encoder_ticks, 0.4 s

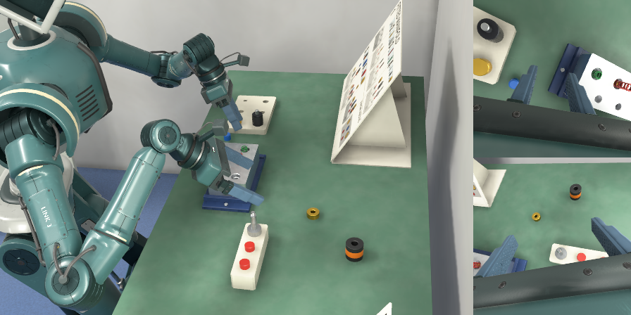R joints 26 55 -14 136 -137 86 39, 467 -265 1035, 76 9 -64, 11 -99 0, 110. L joints 46 27 -43 121 -135 107 59, 447 99 949, 36 -16 -92, -6 -99 15, 43. Torso joints 387. Base. Camera 460 -1263 1799, -1 82 -58, 100 -4 -8
2346,2672,1890,3600,484,3024,2495,110,2566,2357,1553,3423,514,3268,2715,43,387,0,0,2048

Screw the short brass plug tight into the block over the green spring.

2347,2672,1890,3600,485,3025,2495,110,2617,2427,1530,3367,633,3298,2848,43,386,0,0,2048
